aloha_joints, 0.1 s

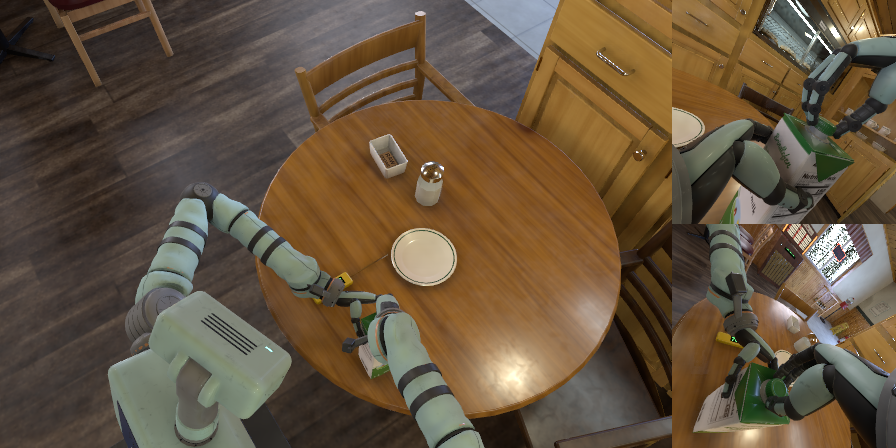R joints 132 56 -95 115 -101 52 -154, 483 15 241, 1 0 -100, 61 79 0, 19, tips 11 22 104, 20 54 106, 5 54 105. L joints 70 70 -69 126 165 15 -14, 485 23 172, -13 -96 -23, -99 14 1, 63, tips 11 0 104, 17 -75 106, 4 -76 106. Torso joints 140. Camera 178 -302 1320, 28 44 -85, 84 -55 -1
[1.215, 1.219, -1.201, 2.205, 2.875, 0.257, -0.247, 0.78, 0.011, 0.000, 0.104, 0.017, -0.075, 0.106, 0.004, -0.076, 0.106, 2.302, 0.976, -1.663, 1.999, -1.755, 0.901, -2.688, 0.24, 0.011, 0.022, 0.104, 0.020, 0.054, 0.106, 0.005, 0.054, 0.105, 0.140]

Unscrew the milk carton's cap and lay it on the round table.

[1.222, 1.223, -1.208, 2.206, 2.876, 0.253, -0.249, 0.59, 0.014, -0.018, 0.104, 0.017, -0.064, 0.106, 0.003, -0.070, 0.105, 2.317, 0.979, -1.658, 1.991, -1.743, 0.922, -2.686, 0.05, 0.013, 0.038, 0.100, 0.018, 0.045, 0.103, 0.005, 0.045, 0.102, 0.140]
